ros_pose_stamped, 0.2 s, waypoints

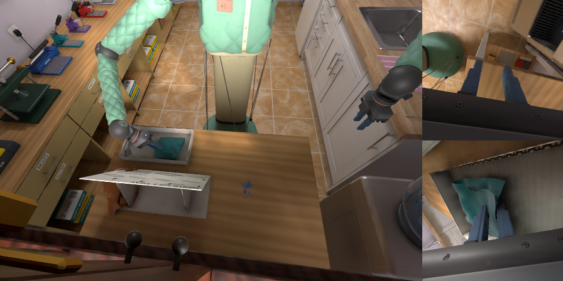R 576 -338 28, 0 69 -72, 0 -72 -69, 14. L 507 514 228, 0 0 -100, 100 3 0, 33. Base. Camera 1025 19 868, -52 -10 -85, -11 99 -5
right_pose: {position: {x: 0.5757, y: -0.3378, z: 0.0275}, orientation: {x: -0.928, y: 0.001, z: -0.002, w: 0.373}}
right_gripper: {position: 0.0141}
left_pose: {position: {x: 0.5067, y: 0.5140, z: 0.2281}, orientation: {x: 0.695, y: 0.719, z: -0.001, w: 0.000}}
left_gripper: {position: 0.0330}
base: {forward: 0.0000, left: 0.0000, turn_left: 0.000}

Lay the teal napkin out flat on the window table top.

right_pose: {position: {x: 0.5754, y: -0.3390, z: 0.0284}, orientation: {x: -0.928, y: 0.001, z: -0.002, w: 0.372}}
right_gripper: {position: 0.0185}
left_pose: {position: {x: 0.5067, y: 0.5141, z: 0.2281}, orientation: {x: 0.694, y: 0.720, z: -0.001, w: 0.000}}
